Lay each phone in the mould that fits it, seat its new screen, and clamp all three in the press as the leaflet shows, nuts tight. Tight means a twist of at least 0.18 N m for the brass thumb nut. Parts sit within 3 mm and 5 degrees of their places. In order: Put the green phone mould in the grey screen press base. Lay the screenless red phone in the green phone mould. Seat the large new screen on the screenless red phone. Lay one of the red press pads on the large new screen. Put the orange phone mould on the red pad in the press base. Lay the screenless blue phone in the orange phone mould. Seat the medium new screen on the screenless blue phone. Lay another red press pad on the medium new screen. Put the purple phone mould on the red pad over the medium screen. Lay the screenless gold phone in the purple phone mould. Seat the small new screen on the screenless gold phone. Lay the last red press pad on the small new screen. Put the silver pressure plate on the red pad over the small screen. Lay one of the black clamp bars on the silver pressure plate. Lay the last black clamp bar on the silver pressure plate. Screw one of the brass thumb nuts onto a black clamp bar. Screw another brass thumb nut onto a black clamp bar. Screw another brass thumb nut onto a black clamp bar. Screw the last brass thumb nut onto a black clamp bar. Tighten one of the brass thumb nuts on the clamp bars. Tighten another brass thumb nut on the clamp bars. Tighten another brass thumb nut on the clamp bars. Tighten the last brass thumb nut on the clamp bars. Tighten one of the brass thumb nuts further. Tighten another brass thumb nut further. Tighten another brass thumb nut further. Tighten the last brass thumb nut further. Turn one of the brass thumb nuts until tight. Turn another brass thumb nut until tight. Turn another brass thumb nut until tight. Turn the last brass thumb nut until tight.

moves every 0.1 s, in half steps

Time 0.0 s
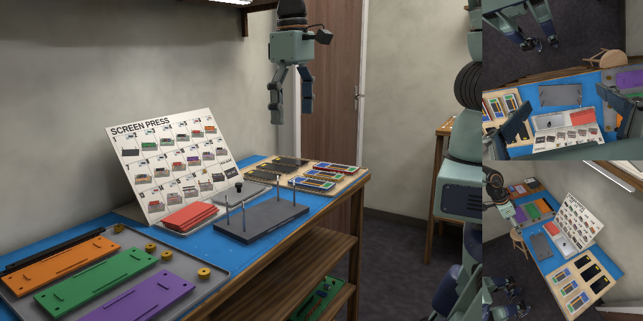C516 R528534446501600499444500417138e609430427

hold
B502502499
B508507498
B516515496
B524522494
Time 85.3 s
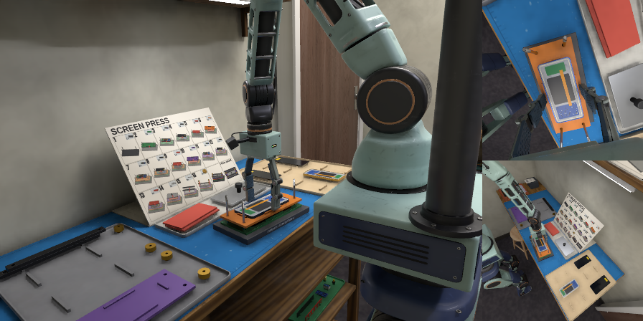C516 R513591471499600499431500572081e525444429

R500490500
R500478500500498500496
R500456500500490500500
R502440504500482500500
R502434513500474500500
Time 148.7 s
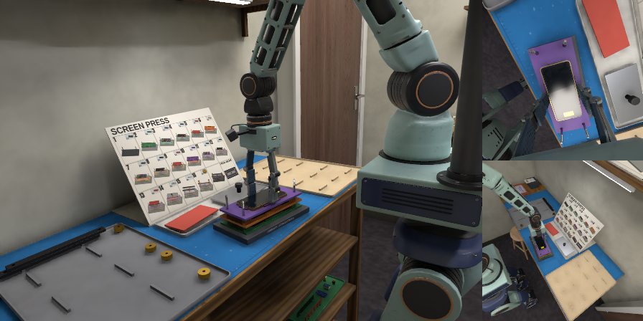C516 R513586471499600499431500572065e548442440

R500500500500500500514
R500500500500500500509
hold
hold
hold
hold
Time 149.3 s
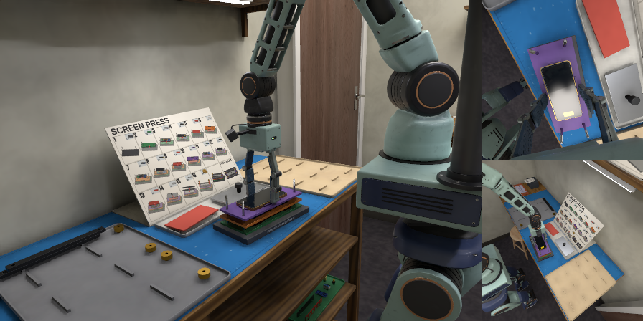C516 R513586471499600499431500572075e548442440

R500492500
R500484500500500500460
R500486500500500500460
R500494500500500500460
R498500501500500500464
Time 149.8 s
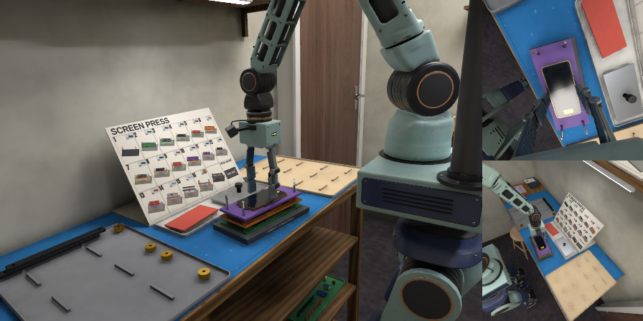C516 R513584471499600499431500572057e550441439

hold
R500504500
R500506500
R500508500
R500508500
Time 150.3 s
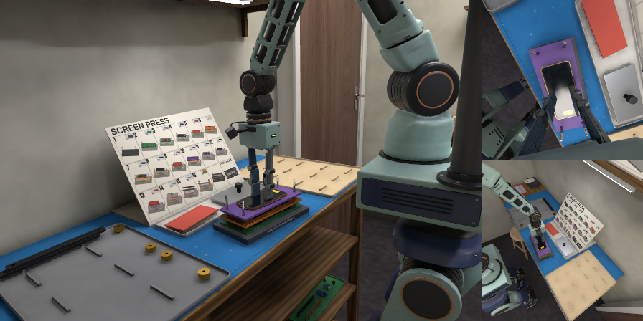C516 R513585471499600499431500572033e550441440

hold
R503506496
R502506495
R501506493
hold
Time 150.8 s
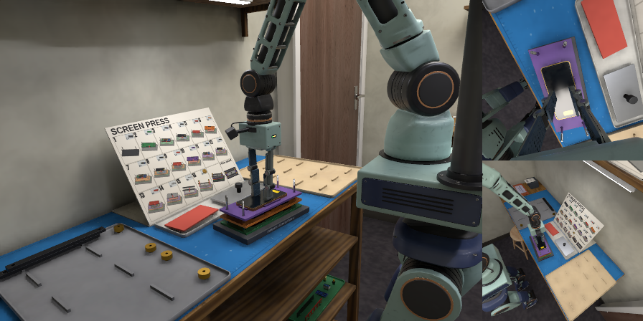C516 R513585471498600499431499572033e550441439

R499506498
R499504503
R500504504
R501504506
R502504508
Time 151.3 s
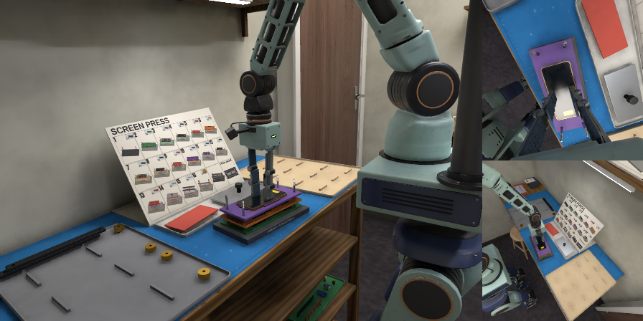C516 R513585471499600499431500572033e549442440

R501504506
R500504504
hold
R500504500
R501506497
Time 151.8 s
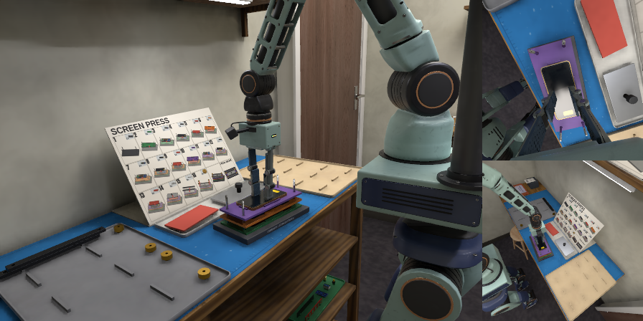C516 R513585472499600499431500572033e549442440

R500506496
hold
hold
hold
R501492497
R499476498500500500540
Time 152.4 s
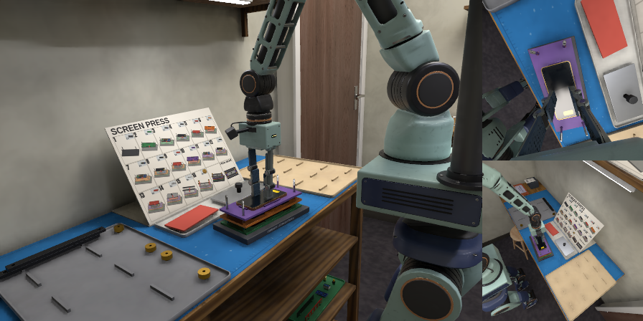C516 R513585471499600499431500572033e550441440

R485450501500498500540
R465434502500494500540
R433446505500490500537
R403468506500490500500
R388486509499490498500
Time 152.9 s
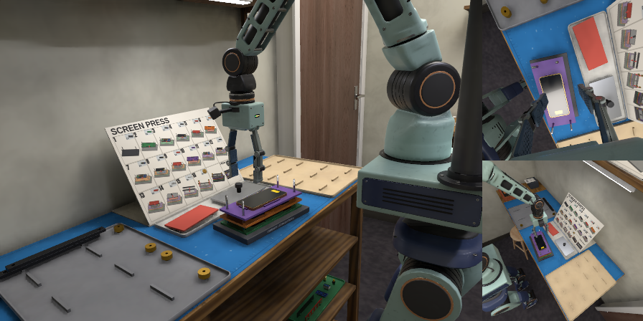C516 R499572472498600499426500568078e551440437

R388498509500490500500
R389510511501490502500
R390524508501490502500
R407550506501490502500
R428576507499490503500
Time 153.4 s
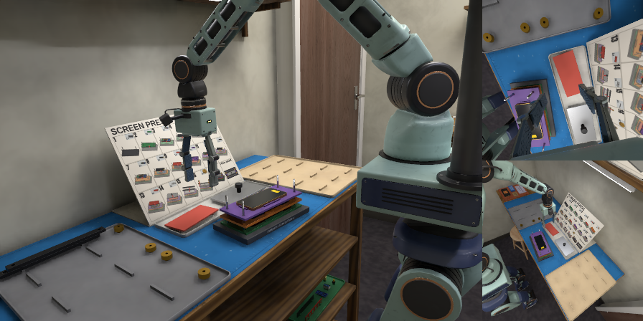C516 R470577475500600499420501560078e531455439

R458590505499490503500
R482588504499492503500
R496564502
R500536500502498504500
R500516500
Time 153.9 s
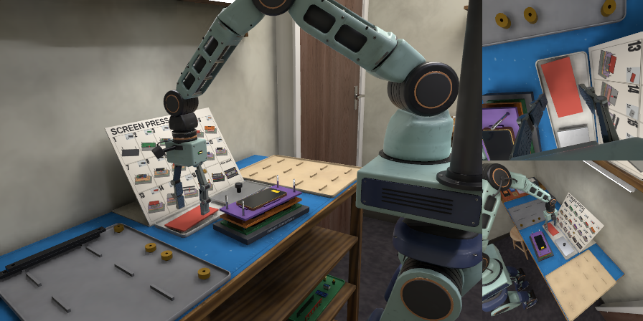C516 R464595476500600498417501556078e521467442

R502510499
hold
hold
hold
hold
hold
